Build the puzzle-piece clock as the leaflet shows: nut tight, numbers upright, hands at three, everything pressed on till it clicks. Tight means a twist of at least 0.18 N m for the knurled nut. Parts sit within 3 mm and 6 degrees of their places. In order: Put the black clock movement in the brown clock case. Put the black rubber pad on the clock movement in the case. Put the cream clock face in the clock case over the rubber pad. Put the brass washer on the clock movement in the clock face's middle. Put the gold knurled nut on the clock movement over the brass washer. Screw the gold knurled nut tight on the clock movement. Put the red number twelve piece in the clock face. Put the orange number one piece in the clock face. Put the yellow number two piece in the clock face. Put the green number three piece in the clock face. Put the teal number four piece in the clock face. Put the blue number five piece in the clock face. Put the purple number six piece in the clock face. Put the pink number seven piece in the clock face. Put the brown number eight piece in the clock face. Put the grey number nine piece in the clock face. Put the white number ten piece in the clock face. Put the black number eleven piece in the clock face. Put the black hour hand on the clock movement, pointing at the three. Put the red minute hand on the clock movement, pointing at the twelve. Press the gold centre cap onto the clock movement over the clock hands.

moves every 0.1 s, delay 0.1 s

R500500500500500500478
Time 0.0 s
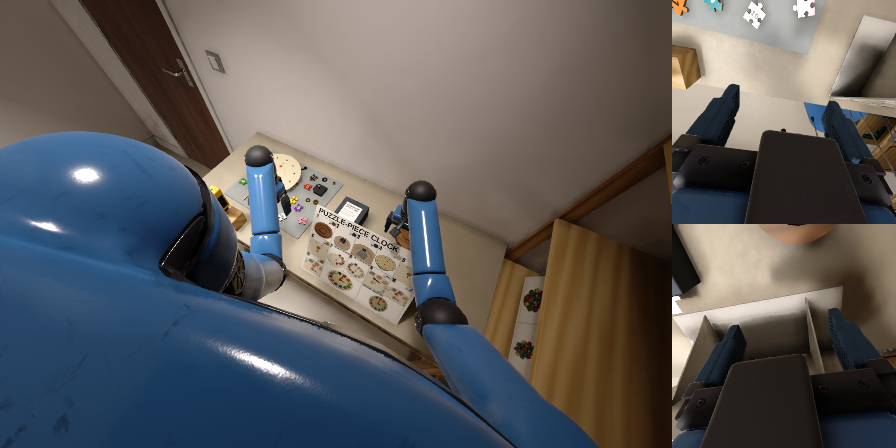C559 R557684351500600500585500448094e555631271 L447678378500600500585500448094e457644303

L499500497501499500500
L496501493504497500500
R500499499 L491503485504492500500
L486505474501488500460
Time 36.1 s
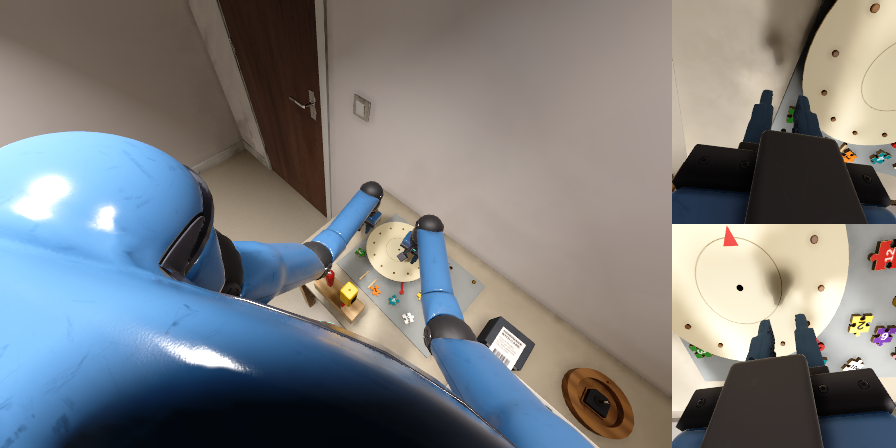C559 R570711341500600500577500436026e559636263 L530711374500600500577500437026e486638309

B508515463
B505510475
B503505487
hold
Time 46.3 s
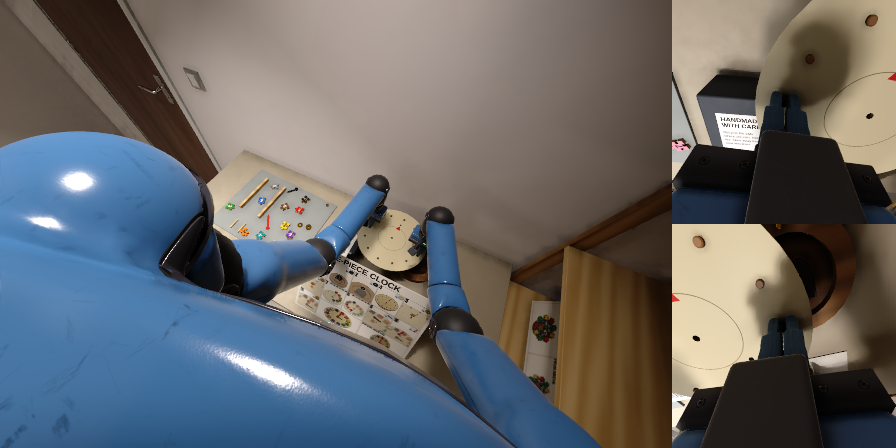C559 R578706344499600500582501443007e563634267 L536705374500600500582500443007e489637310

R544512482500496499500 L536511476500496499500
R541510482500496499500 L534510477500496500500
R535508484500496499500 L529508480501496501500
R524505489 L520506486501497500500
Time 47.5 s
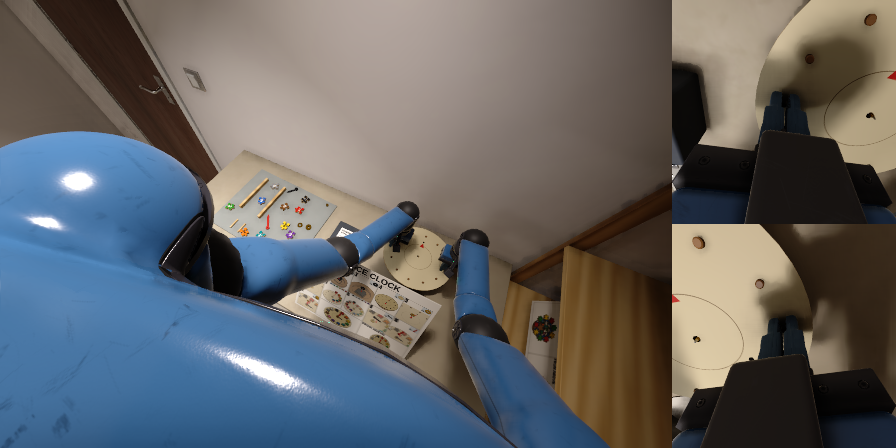C559 R604718334500600501588501452007e574633264 L559718359501600500588499452007e502631309

R499500501
hold
hold
hold
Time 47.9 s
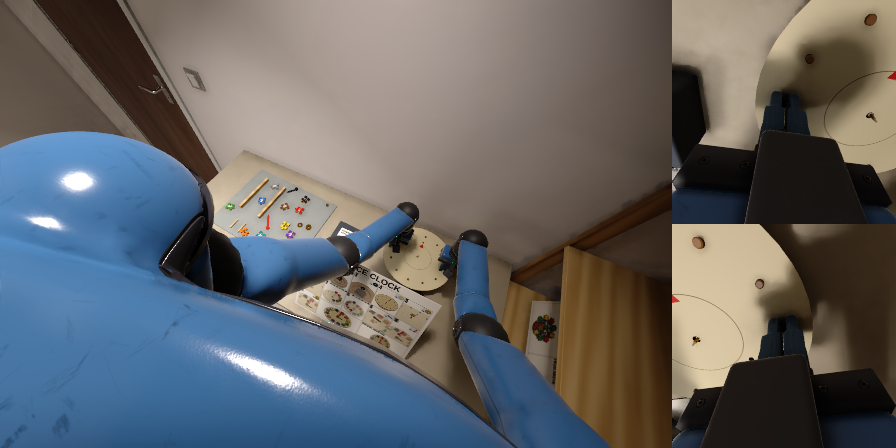C559 R604719334500600501588501452007e574633264 L559718359501600501588500452007e502631309

R500501500 L500502499
R501503499500501499500 L501505499500501499500
R501505500 L501507500
R500507500 L500508500
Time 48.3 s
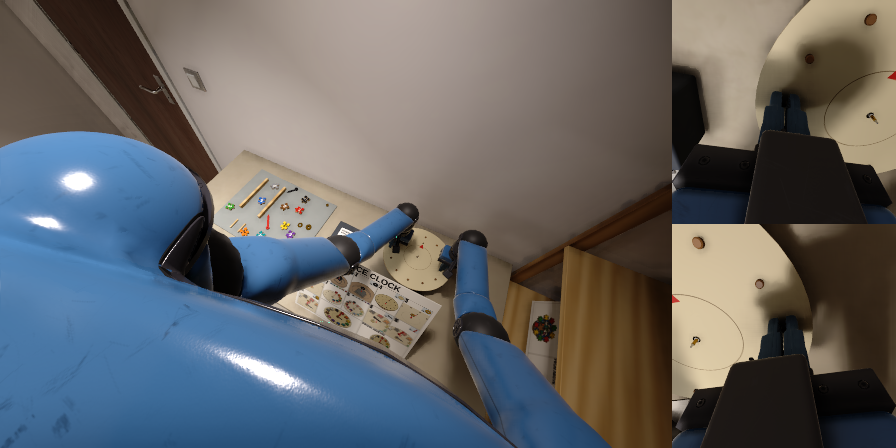C559 R604720334500600500587500451007e574633265 L559720359501600500587499451007e503630309

R500507500 L500507500
R500506500 L500507500
R500504500 L500505500
R500502500 L500503499
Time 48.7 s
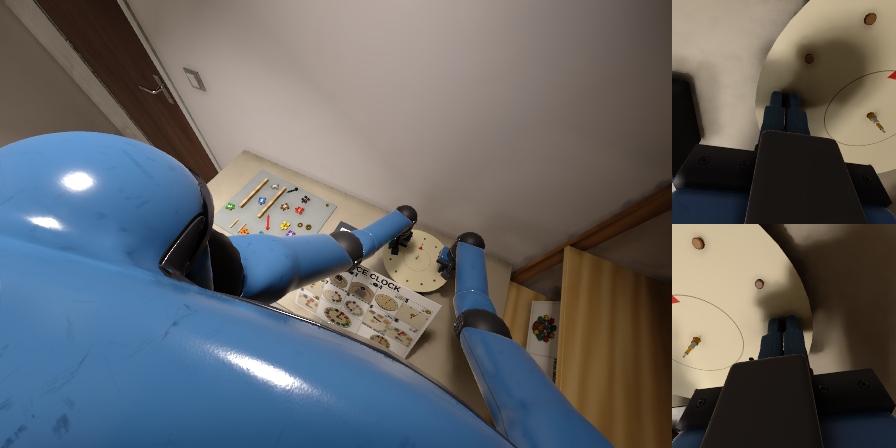C559 R604723333501600500587500451007e575631266 L559723359502600500587499451007e505628311

hold
hold
hold
hold
R500500500500500500517 L500501499500500500517
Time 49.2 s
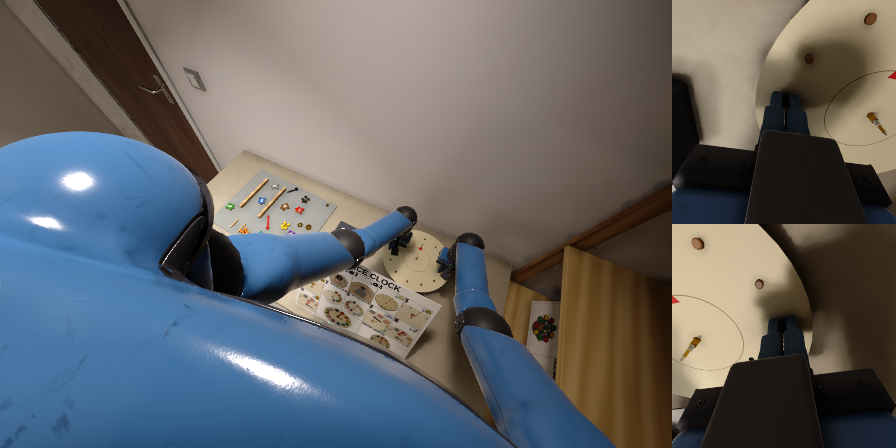C559 R604724334501600501587500451007e575631267 L559724359502600501587499451007e506627312

hold
hold
hold
hold
R499500499
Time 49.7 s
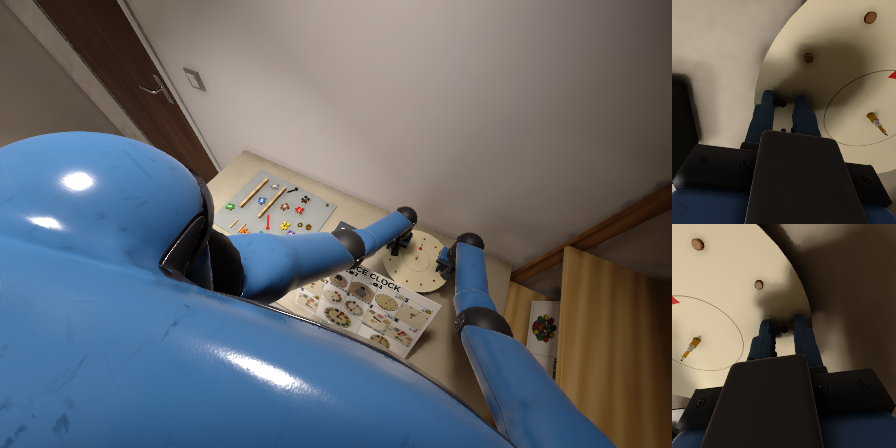C559 R604724334501600501587500451024e575631267 L559724359501600501587499451024e506627312

R500496499 L499496500
R501488500500499500500 L500489501
R507479501500497500513 L500479501
R517474500500494500500 L499467500
